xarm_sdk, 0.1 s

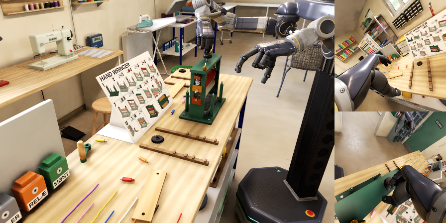R 538 -36 285, 0 -1 -100, 1 100 0, 15, tips 15 10 124, 20 37 116, 6 43 74, -10 40 66, -21 39 60. L 490 358 318, 42 0 -91, -91 0 -42, 86, tips 15 4 124, 24 -97 125, 6 -98 126, -10 -40 66, -21 -39 59. Base. Camera 847 1120 600, -9 -88 -47, -99 11 0
right.set_servo_cartesian([537.7, -35.9, 284.8, -179.7, 0.2, 179.4])
right.set_gripper_position(135)
right.move_thumb(14.8, 10.2, 124.3)
right.move_index(19.7, 37.5, 116.2)
right.move_middle(6.3, 43.5, 74.5)
right.move_ring(-9.8, 40.0, 66.2)
right.move_little(-21.4, 39.2, 59.6)
left.set_servo_cartesian([489.5, 358.2, 318.2, -155.2, 0.1, -89.9])
left.set_gripper_position(764)
left.move_thumb(15.2, 3.8, 124.1)
left.move_index(24.0, -97.1, 125.3)
left.move_middle(6.3, -97.9, 125.6)
left.move_ring(-9.5, -40.4, 65.9)
left.move_little(-21.0, -38.7, 59.1)
base.move(0.0, 0.0, 0.0)

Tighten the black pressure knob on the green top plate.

right.set_servo_cartesian([537.8, -26.2, 279.7, -180.0, 0.1, 179.6])
right.set_gripper_position(470)
right.move_thumb(14.6, 9.3, 124.0)
right.move_index(15.3, 111.7, 119.8)
right.move_middle(6.3, 43.7, 75.0)
right.move_ring(-10.7, 40.0, 66.3)
right.move_little(-20.9, 39.1, 58.9)
left.set_servo_cartesian([490.1, 360.8, 316.8, -155.2, -0.1, -89.8])
left.set_gripper_position(762)
left.move_thumb(15.1, 4.5, 124.0)
left.move_index(24.1, -97.2, 125.3)
left.move_middle(6.3, -98.4, 125.7)
left.move_ring(-9.6, -40.4, 65.6)
left.move_little(-20.8, -38.8, 58.7)
base.move(-0.1, 0.1, 0.0)
